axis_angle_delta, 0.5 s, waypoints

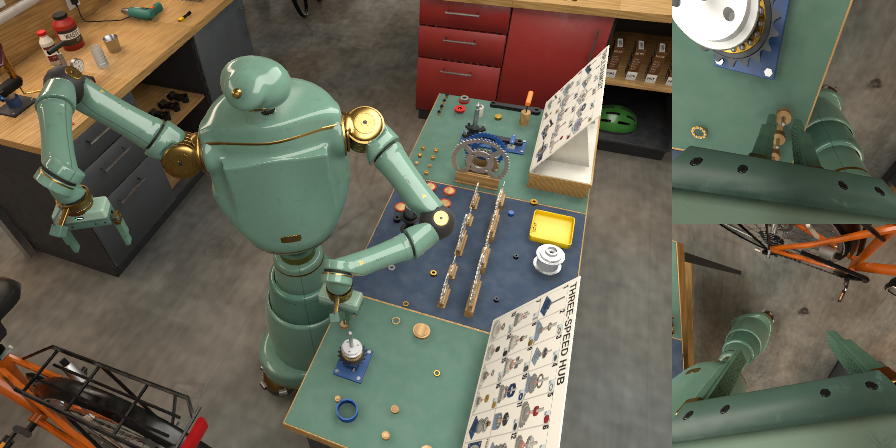R 306 -420 1269, 0 0 -100, 0 -100 0, 110. L 369 116 898, 0 0 -100, -49 -87 0, 22. Base. Camera 1167 89 2143, -68 3 -73, 13 99 -8

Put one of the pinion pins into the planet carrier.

right position: 0.0 0.0 0.0
left position: 0.1 0.0 -1.5; rotation: 0.61 0.79 -0.10 0.1
base: 0.0 0.0 0.0
